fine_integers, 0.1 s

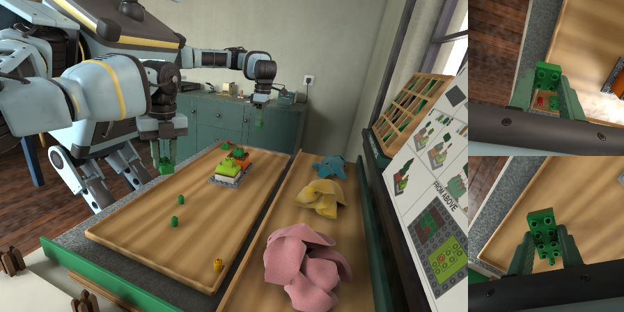R 368 -195 113, 0 0 -100, 62 79 0, 31. L 482 287 132, 0 0 -100, 4 -100 0, 31. Base. Camera 721 -639 373, -32 86 -39, 93 37 7
36792,-19483,11318,10287,29679,62,3062,48156,28667,13159,-31382,-634,-57,3062,0,0,0

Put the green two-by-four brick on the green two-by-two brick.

37888,-16764,11878,11965,29046,50,9,48168,28683,13147,-31386,-635,-55,62,1,1,1
